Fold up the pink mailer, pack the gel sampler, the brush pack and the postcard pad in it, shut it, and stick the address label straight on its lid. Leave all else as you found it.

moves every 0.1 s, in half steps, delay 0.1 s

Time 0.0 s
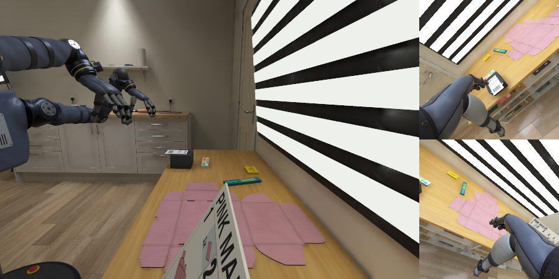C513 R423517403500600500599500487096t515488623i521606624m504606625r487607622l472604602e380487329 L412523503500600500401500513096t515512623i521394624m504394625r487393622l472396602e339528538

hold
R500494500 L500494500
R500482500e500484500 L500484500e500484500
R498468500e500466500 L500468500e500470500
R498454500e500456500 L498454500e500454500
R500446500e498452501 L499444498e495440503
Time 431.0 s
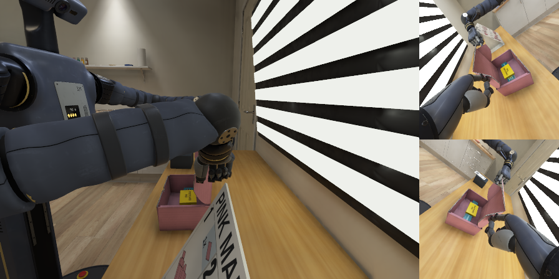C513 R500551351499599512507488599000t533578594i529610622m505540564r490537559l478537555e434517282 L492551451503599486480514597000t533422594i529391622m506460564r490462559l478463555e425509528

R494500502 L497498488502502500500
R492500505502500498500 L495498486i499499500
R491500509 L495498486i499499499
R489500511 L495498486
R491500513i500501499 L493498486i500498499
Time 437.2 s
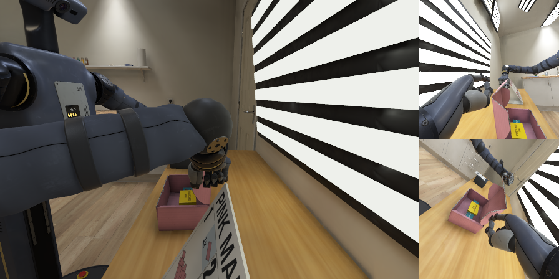C513 R498552347501599514508486599000t533578594i529610621m505540564r490537559l478537555e430517279 L496538443475549416454570554000t533422594i529390621m506460564r490462559l478463555e424531519

hold
hold
Lt499506508i498500501m500501504r500501501
Lt497528524i496501502m500500524r500504511l501502504
Lt491557532i494503503m499474553r499493542l501502527
Lt487573522i494504502m498441555r496460561l498479550
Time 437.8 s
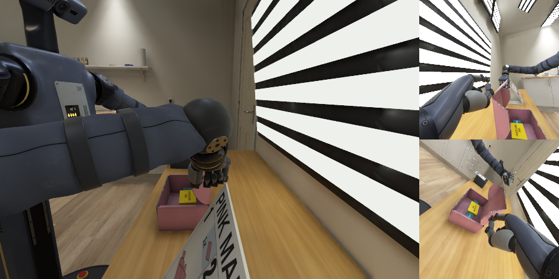C513 R498552347501599514508486599000t533578594i529610621m505540564r490537559l478537555e430517279 L496538443475549416454570554000t532429603i527390622m506461571r490464561l478463555e424531519

Lt485564506m499442536r498435550l491442546
Lt489540497m500462510r498438521l493433521
Lm500481500l498456500
Lt498507498r500485497l500481493
Lr500494499l500493497
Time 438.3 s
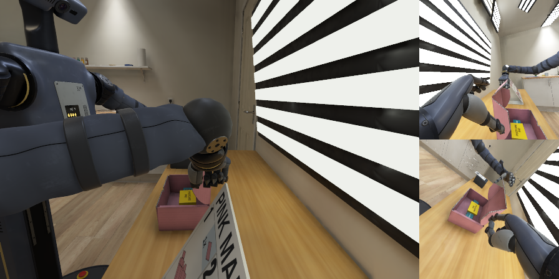C513 R497552347501599514508486599000t533578594i529610621m505540564r490537559l478537555e430517279 L496538443475549416454570554096t515511623i521394624m504398626r487397622l472401605e424531519

hold
R500500502 L500500496t500490502i500506502m500506500r500507500l500502501
R500500504 L501504488t500483502i500512502m500512500r500512500l501508504
R502500506 L503508480i500512501m500512500r500512500e505516486
R503500508498500500500 L502510476t500490500i500510500m500511500r500512500e505526480
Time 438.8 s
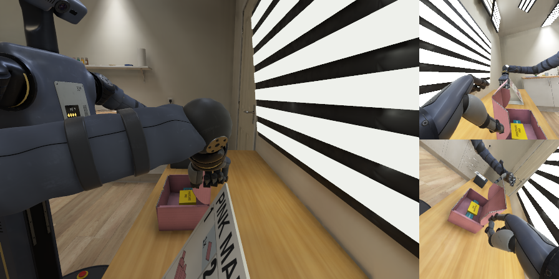C513 R498552348501599514508486599000t533578594i529610621m505540564r490537559l478537555e430517279 L496538441475549416454570555082t515500625i521403626m504403625r487402621l472401605e425533517

R503500508 L502508474t500498499i500508499m500510500r500505500l500506503e504528478
R503500508 L502508470t500497500i500503500m500505500r500505500l500508503e502528478
R503500508 L500508470t500497500i500504500m500504500r500504500e502528478
R501500508 L498506474i500501500m500501500l500504501
R500498506 L497504480t500487499i500507500m500504499e499516486
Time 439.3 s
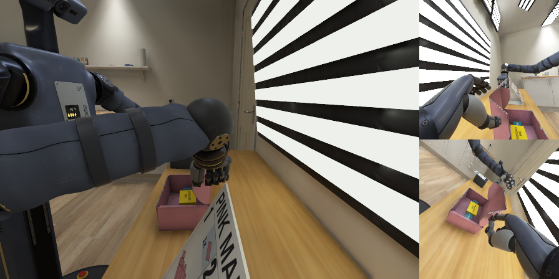C513 R498552349501599513508486599000t533578594i529610621m505540564r490537559l478537555e432517280 L496541434475549416454570555066t515493625i521411626m504413625r487412621l472411609e426539512

Lt500499500i500502500m500501500
L498500496
Lt500506500
hold
R498500502 L500500500500500502500
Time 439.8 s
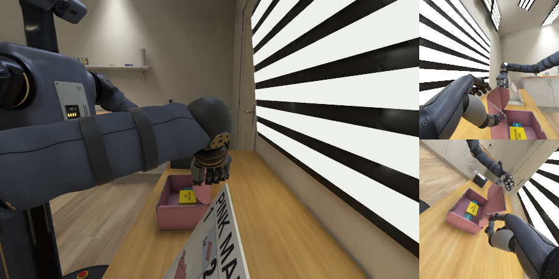C513 R498552350501599514508486599000t533578594i529610621m505540564r490537559l478537555e432517280 L496541431475549416454570554061t515491625i521415626m504415625r487414622l472412609e425541511

R496500504 L500500494
R495500508 L501500490
R491500513 L501498486
R491498515 L501498484t500499500
R493498515 L499500482
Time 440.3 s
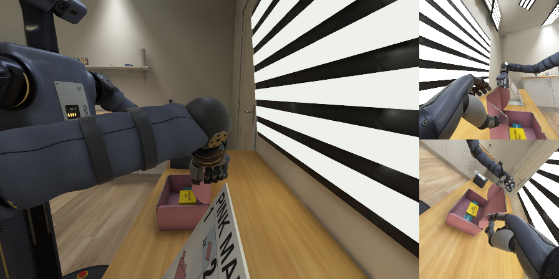C513 R497552352501599513508487599000t533578594i529610621m505540564r490537559l478537555e432517280 L496541430475549416454570555062t515492624i521415626m504415625r487414622l472412609e426541510

R493500517 L499500482
R493500517 L497500482
R495500516 L497498484
R497500514 L495498486t500498500
R499500510 L497500488
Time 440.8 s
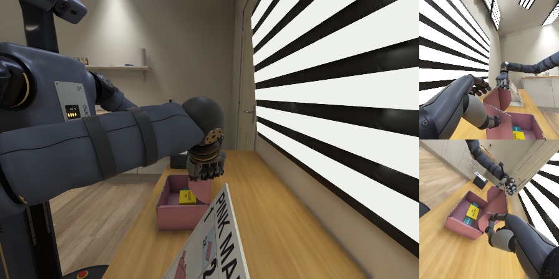C513 R496552356501599514508486599000t533578594i529609622m505540564r490537559l478537555e433518281 L496541425475549416454570555063t515493624i521415626m504415625r487414622l472412609e427542508

R498500506
Ri500502499 Lt501497500
hold
Ri500503499
L496500498500500498500
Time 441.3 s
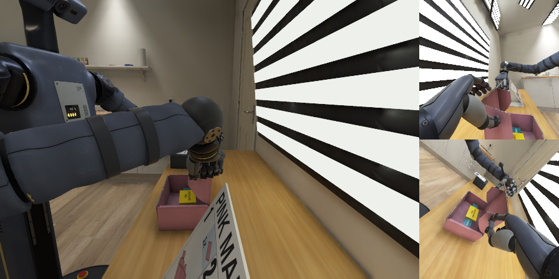C513 R496552358501599514508486599000t533578594i529609622m505540564r490537559l478537555e433518281 L495541424475549416454570555062t515492624i521415626m504415625r487414622l472412609e427543508

R498498502 L490502495500500494500t501497500
R494496504500498500500 L483504493501500490500
R492498503 L481504493501500488500
R490502501i501503499 L482506495501498486500
R488506499i501504498 L480506497501500484500
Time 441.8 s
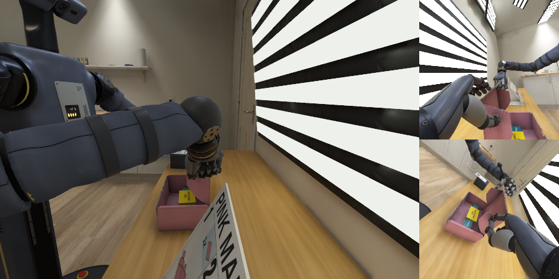C513 R494552358501599513507487599000t533578594i528609622m505540564r490537559l478537555e433518281 L492542423479551417459573555061t515491624i521414626m504415625r487414622l472412609e425543509

R488508499 L480506497501500482500t501500501
R488508499 L480508497501500484500
R488506501 L480508497501500484500i499502500
R490506501 L482508497501500484500t500501500
R490506499 L484508497501500484500t500502500i500500499e486502507
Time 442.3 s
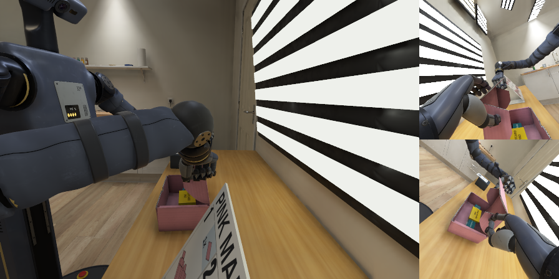C513 R491554358501599514507486599000t533578594i529610621m505540564r490537559l478537555e430519280 L487543423488555417471578556061t516491625i521413626m504415625r487414622l472412609e420546510

R490508499 L484508497501500488500t500495500i500503500m500502500r500505500l500505500
R494506498 L488506497501500490500t500494499
R498504500i500502500
L498502498t499495499i500505500m500504499r500503500l500502500
Lt499495500m500503500
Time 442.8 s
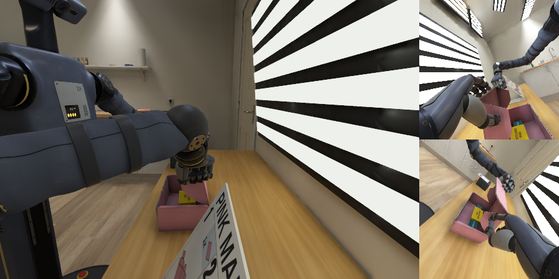C513 R489555357501599514507486599000t533578594i529611621m505540564r490537559l478537555e429519279 L485545422493556418478580556060t516489624i521413625m504415625r487419622l472417609e417546512

hold
Ri500503499 Lt500497500i501503500
Lt500498500i501502500
R498500500 L498502498500502498500t499500500i501501500m500502500
R494504500i500504498 L490506499499502492500t499501500i500501500
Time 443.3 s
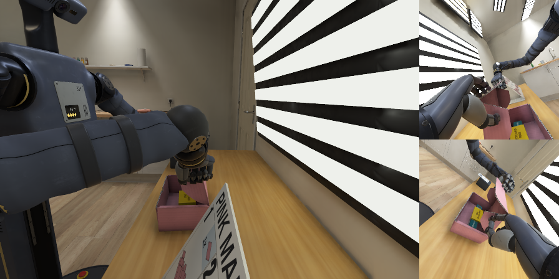C513 R489555357501599514507486599000t533578594i529611622m505540564r490537559l478537555e429519279 L485545422493556417478580556059t515489624i521414625m504415625r487420622l472418609e417546512

R490506501 L484508497501500488500
R488510501500502500500 L480512497501500484500t500501500i500501500m500501500
R488510499i499502499e489494491 L478514498501502482500
R488512499 L478516498503502480500
R488512501i499501499 L480516497502500478500t500501500
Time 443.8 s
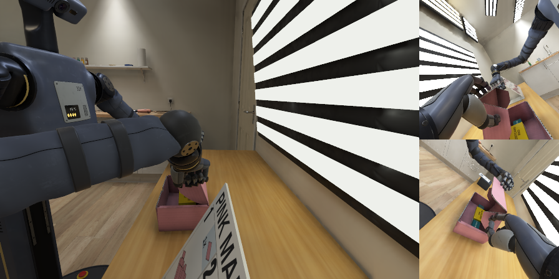C513 R487557357501599514508486599000t533578594i529611621m505540564r490537559l478537555e427519277 L480547422500557418489582556061t515490624i521414625m504415625r487420622l472418609e413548512

R486514501i499501499 L480518497502500478500
R488514499 L482518497501500480500
R490514499 L482518497501500482500i500501500
R492514501i501501500 L484518499503500482500
R494512500 L488516499503500484500
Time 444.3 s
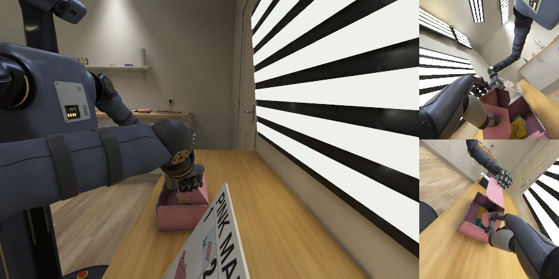C513 R483561357501599514508486599000t533578594i528610621m505540564r490537559l478537555e424519276 L476551422511557418505582557062t515491624i521413625m504414625r487420622l472418609e407551512

R496510500 L492514499501500488500
Ri501502499
Li500501500
hold
hold
R494512496 L500506500500500496500
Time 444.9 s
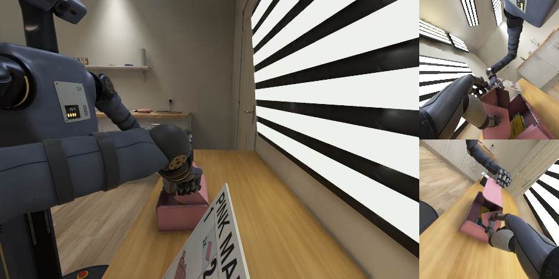C513 R483562357501599514508486599000t533578594i529609621m505540564r490537559l478537555e423519276 L474552421514556419511581558062t515491624i521413625m504414625r487420622l472418609e404552511

R489518489500502500500 L498508500501500492500
R488510479498504500500i500502500 L498512500501500492500e494498502
R492492471496508500500 L496514500501500490500
R492476474494514500500 L494514502501500490500
R491464483492520501500i500498500 L494514502503498488500
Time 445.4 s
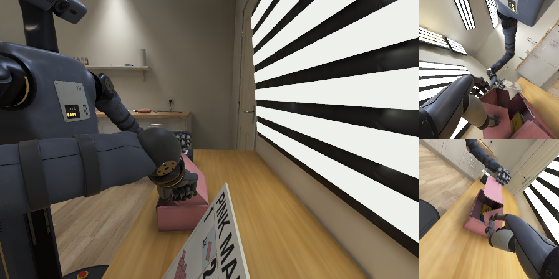C513 R480563352501599512513488598000t533578594i529612621m505540564r490537559l478537555e419518273 L473554422518555419517580558063t515491624i521412625m504413626r487420622l472418609e403552511

R489450491492522503500i500498500 L496514504503498488500
R490444495492524503500 L495514508501500490500
R492450497492524503500 L497514510501500492500t500499500i500503500
R494460500490524503500 L497512512501500492500t500497500i500504500m500506499
R495468508492526505500 Lt500496500
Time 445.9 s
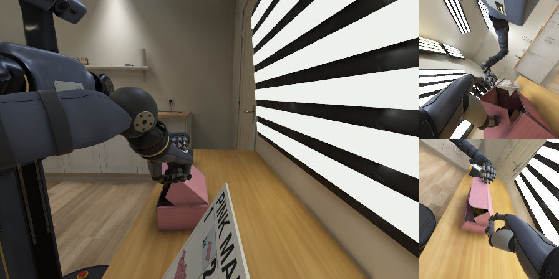C513 R477550350501600504533496594000t533578594i529610621m505540564r490537559l478537555e415510269 L471557423524554419525577559064t515491624i521412625m504412626r487420622l472418609e400553511

R495474516492528505500 Lm500505499
R496478528492528505500 Lt500498500m500504500
R495478538492528507500 Lt500499500i500503501
R493480547494528506500 Li500502501
R496480550494528504500 Lt500501500
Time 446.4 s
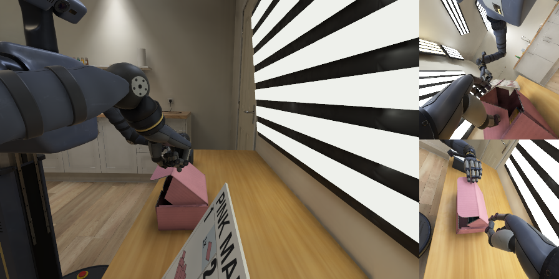C513 R475543358496600497559505581000t533578594i529610621m505540564r490537559l478537555e423510273 L471557424524554419526577559062t515490624i521412626m504412626r487420622l472418609e399553512

R498482554492528505500
R498486558492530505500e570502547 Lt500497500i500504500
R498490558494530504500 Lt500494500i500505500m500505499
R498492554494528504500
R497498548494528506500
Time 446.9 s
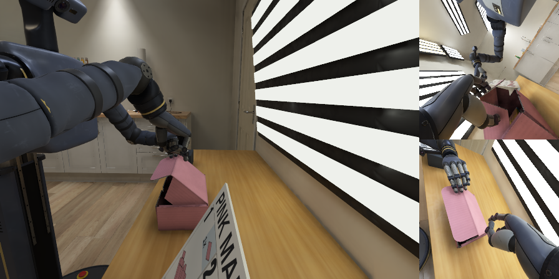C513 R475540371491599493576511564000t533578594i529610621m505540564r490537559l478537555e437511282 L471557424524554419526577559061t515489624i521413626m504413626r487420622l472418609e399553512

R499500544496528504500 Lt500498500i500504500
R501502542496528504500 Lt501500500i500503500m500504500
R501504540498526504500 Lt500501500i500502500m500503500
R501506538498526502500 Lt500501500
R500506534498526502500 Lt500501500
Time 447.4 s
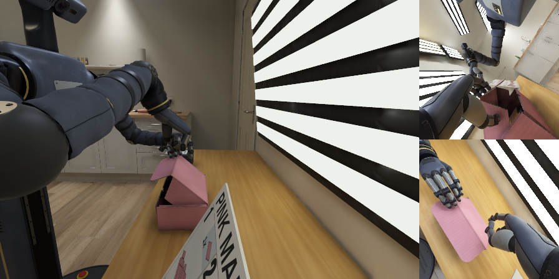C513 R474540382485599493589516542000t533578594i529610621m505540564r490537559l478537555e451512297 L471557424524554419526577559061t515489624i521413626m504413625r487420622l472418609e399553512

R500508534498524502500
R502510534500522502500 Lt500501500
R502510532500522502500e523500540 Li500501500
R502512530498520502500e521488537
R502512528498518502500e518484533
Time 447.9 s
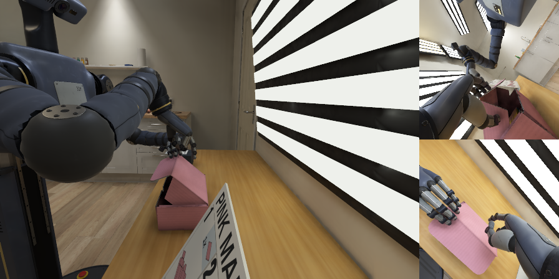C513 R475543391482598496596519521000t533578594i529610621m505540564r490537559l478537555e458513309 L471558424524554419526577559062t515490624i521412625m504413625r487420622l472418609e399553512

R502510524500516502500 Li500502500
R501508514500510502500e509494515 Lt500499500
Li500503500
hold
hold
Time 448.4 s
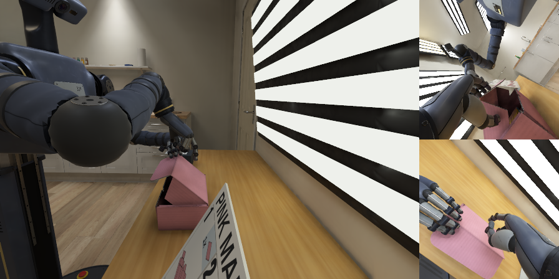C513 R475544396480598497597520512000t533578594i529610621m505540564r490537559l478537555e461510315 L471558424524554419526577559062t515490624i521413625m504413625r487420622l472418609e399553512

Rt500498503i499500501m500500501 Li500502500
Rt498484516i497499502m500498512r500498504l500500501
Rt493453531i495498502m499510540r500496524l502495511
Rt486426528i494496502m499541557r497525557l500506540
Rt486432515i495497502m498564547r497560558l496540553
R500500500t488451499m499556522r497571536l493570535
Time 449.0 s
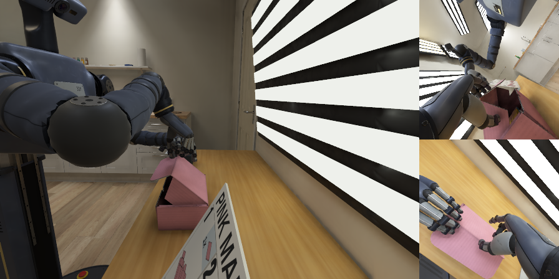C513 R475544396480598497597520512063t521512628i523607624m504574622r488556614l477541595e461510315 L471558424524554419526577559062t515490624i521413625m504413625r487420622l472418609e399553512

Rt494476495m500531503l496557510
Rm500512499r500520498l496532493
Rr500507499l499510495
Rm500502500
Rl499504498 Lt501500500
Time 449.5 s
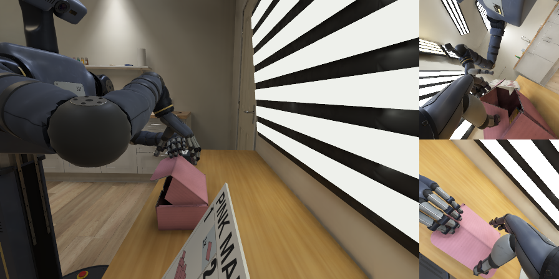C513 R475544396480598497597520512096t515488623i521604625m504606625r487606622l473601604e461510315 L471558424524554419526577559062t515490624i521413625m504413625r487420622l472418609e399553512

hold
hold
Lt500501500
hold
Li500501500
hold
Lt500499500i500502500
Lt500498500
Lt500497500i499503500m500504500
Lt500498500
Lt500499500i500502500m500503500
hold
Lt500501500
hold
hold
hold
hold
Li500501500
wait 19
R500508502t500509502i500495501m500495500r500495500l500497502
R500514506500502502500i500495501
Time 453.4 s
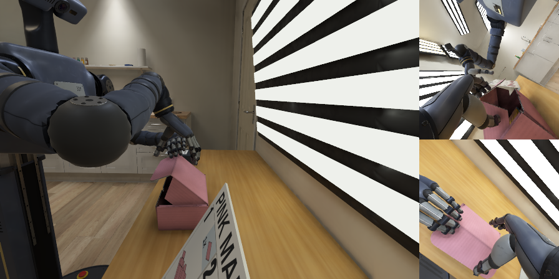C513 R475544396480598497597520512096t515488623i521604625m504606625r487607622l472604602e461510315 L471558424524554419526577559062t515491624i521412625m504413626r487420622l472418609e399553512

R501518508500504502500l500497502
R500520506500506502500m500495500r500496500l500496502
R500522506r500496500
R500524506498504502500t500499500i500506498m500501500r500496500
R500526504498506502500t500510501i500502499m500499500r500497500l500499501
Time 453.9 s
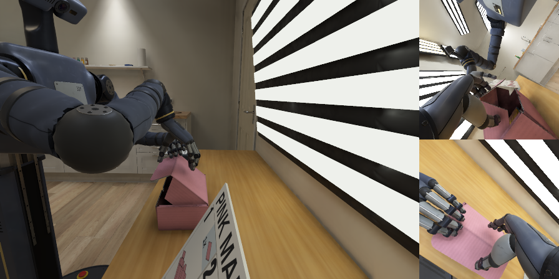C513 R475550397478598498597522508085t515497625i521595627m504599625r487599622l472598605e461514317 L471558424524554419526577559062t515491624i521412625m504413626r487420622l472418609e399553512

R500526502t500500499i500506498m500498500l500501500
R502524500502502498500i500504498l500499500
R504522500502502494500i500505498
R502518500501500492500
R500512500501500490500
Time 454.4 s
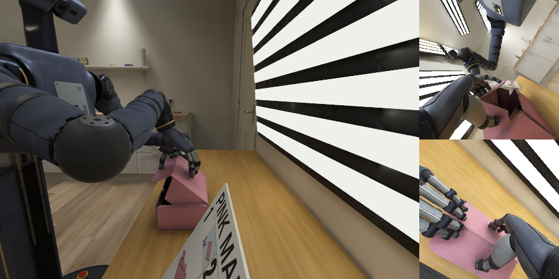C513 R475556398480598499598520506084t515497624i521596627m504597625r487597622l472597606e460517317 L471558424524554419526577559062t515491624i521413625m504414626r487420622l472418609e399553512

R500510500499500488500
R502510500499500490500t500508501i500506498m500499500r500498500l501499501 Lt500501500i500501500m500500499r500494500l501496500
R500500500500500500500t500511502i500505499m500498500
Lm500499500
Rt500509501i500502499 Ll500497500
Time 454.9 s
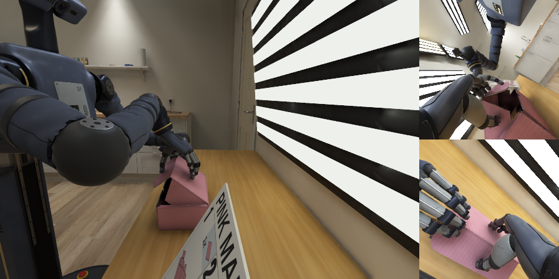C513 R475557398485599499599515506081t515501625i521598627m504596625r487595622l472597606e460518317 L471558424524554420525576559061t515491624i521414625m504415625r487415622l473414609e399553512

Rt500506500m500498500
Rl500499500
Rr500499500l500499501
R502502500t500506500i500499501m500497500r500498500
R508516499501500490500l500499501
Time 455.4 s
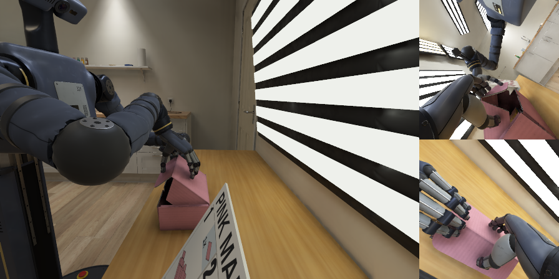C513 R475557398485599499599515506079t515503625i521599626m504596625r487595622l473595607e460518317 L471558424524554420525576559062t515491624i521414625m504414625r487414622l473412609e399553512

R516534501502500478500t500505500i500499500
R512532501503500482500t500503500i500501500
Rt500503500m500499500
Rt500502500
Ri500501499m500500501
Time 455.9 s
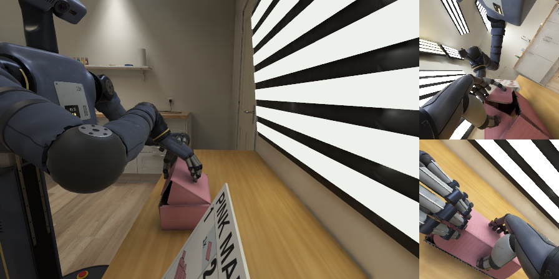C513 R478561398497600500600503506080t515501624i521600626m504594625r487593622l473593608e458520316 L471558424524554420526576559062t515491624i521414625m504414625r487414622l473412609e399553512

Rt501502500 L500500502
L499496518
L497492538
L496492550
Rt500503501 L498494550
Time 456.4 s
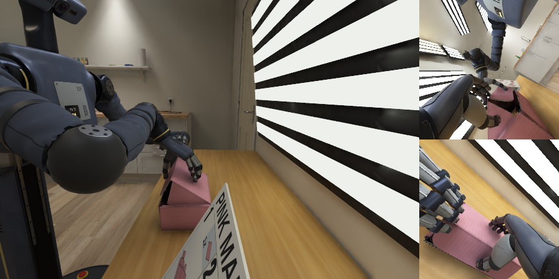C513 R478561398497600500600503506083t515500624i521601625m504595626r487593622l473593608e458520316 L470556431525554420526576559062t515491624i521414625m504414625r487414622l473412609e397551515

L503496542506500504500
L506498534513498507500
Ri500501500m500500499 L518498529519496509500
L530500526523496510500e526462526
L542504521525496510500
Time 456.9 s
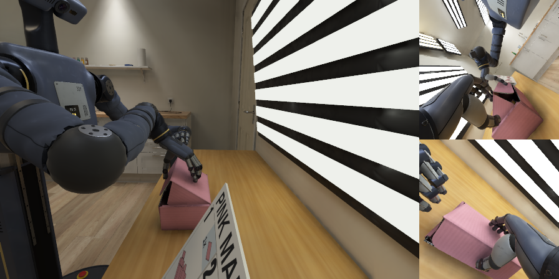C513 R478561398496600500600504506084t515499624i521601625m504595625r487593622l473593608e458520316 L473556440523563426521571567062t515491624i521414625m504414625r487414622l473412609e397546519

L549506519525494512500
L555508514525494512500
L557508508527494512500
L558512500527494512500
L562516494525494514500
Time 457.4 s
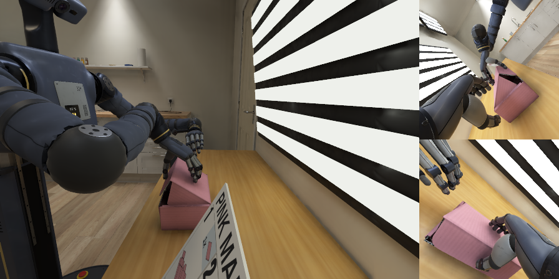C513 R478562398496600500600504506084t515499624i521602625m504595625r487593622l473593608e458520316 L488559444517583447509553585062t515491624i521414625m504414625r487414622l473412609e414538520

L565524485523496516500
L567530479523496516500
L560534474525494514500
L550536468525494514500
L535536463517496511500
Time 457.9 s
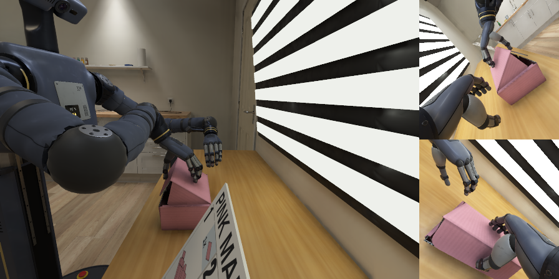C513 R478562398496600500600504506084t515499624i521602625m504595625r487593622l473593608e458520316 L504568439506594467499533594062t515491624i521414625m504414625r487414622l473412609e433537508

L523536456511498507500e536502465
L515536451
L510534443504498502500
L508530441
L506524445502500502500
